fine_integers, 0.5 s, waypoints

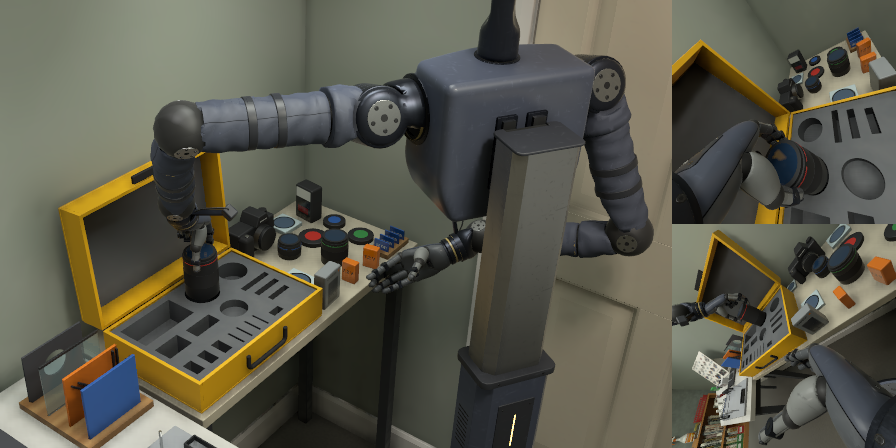R 174 113 161, -51 86 -9, 78 42 -46, 96, tips 15 -12 123, 21 106 124, 4 106 125, -13 107 122, -28 104 102. L 368 478 174, 0 0 -100, -89 46 0, 67, tips 15 -6 124, 24 -87 125, 5 -88 125, -10 -42 56, -22 -42 51. Base. Camera -1264 837 1290, 79 -32 -53, -36 -93 3
17443,11290,16075,-11540,-12152,-4195,9600,1498,-1202,12307,2110,10569,12422,397,10623,12529,-1252,10673,12161,-2814,10438,10221,36808,47756,17375,-16325,26775,-4,6697,1531,-574,12446,2435,-8720,12544,528,-8823,12537,-1039,-4219,5597,-2207,-4215,5081,0,0,0

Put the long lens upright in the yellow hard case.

17436,11211,16084,-11534,-12156,-4202,9600,1493,-1192,12310,2112,10562,12425,394,10616,12531,-1256,10666,12164,-2816,10434,10224,36919,47611,16359,-16293,26738,41,5247,1724,-4004,11918,2226,-6955,12430,563,-7164,12242,-1060,-4241,5584,-2153,-4172,5107,11,1,-3
